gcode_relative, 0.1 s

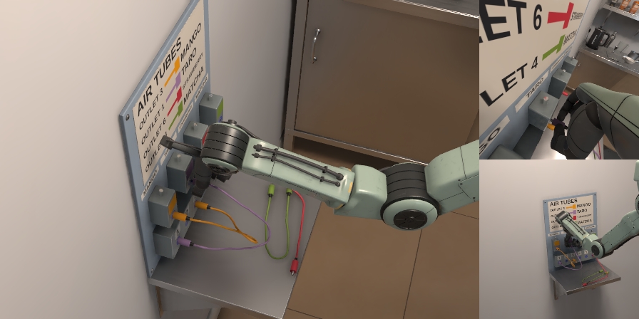R 766 78 174, 25 18 -95, 3 -98 -18, 0, tips 21 42 129, 24 67 131, 8 54 75, -14 52 68. Camera 421 879 1291, 20 -61 -77, -94 -33 1

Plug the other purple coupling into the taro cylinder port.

G91 G1 X0.6 Y0.4 Z-1.0 A0.0 B0.0 C0.0 S0.6
